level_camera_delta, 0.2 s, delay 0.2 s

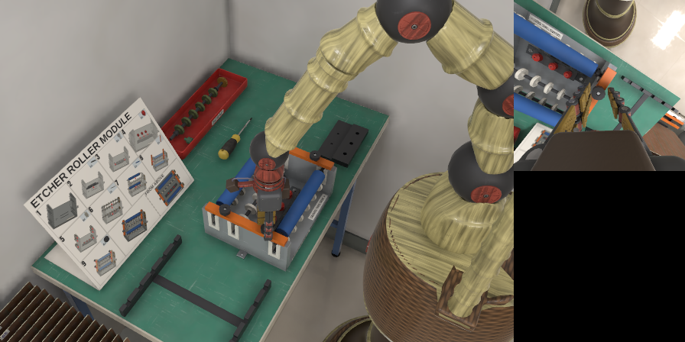R 30 1094 752, 0 100 1, 8 1 -100, 36. Base. Camera 1232, 0 76 65, 100 0 0

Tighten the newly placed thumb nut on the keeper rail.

R500501501500499500506 B500500500
